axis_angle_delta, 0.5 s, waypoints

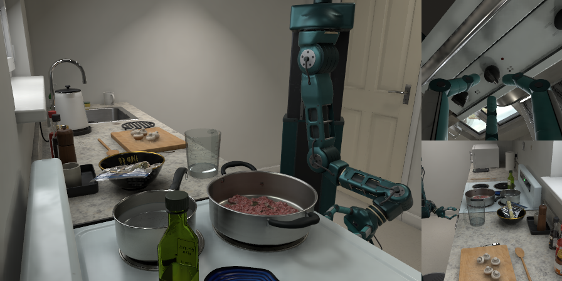R 411 77 839, 71 -71 0, 25 25 94, 44, tips 0 -32 151, 26 15 150, -26 15 151. Camera 1253 7 1312, -92 -30 -26, -31 95 0

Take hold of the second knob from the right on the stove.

position: 3.7 -3.4 -0.1; rotation: -0.74 0.67 0.06 3.0; gripper: 5.4; thumb: 0.0 -0.3 0.1; index: 0.5 0.3 0.2; middle: -0.5 0.3 0.2
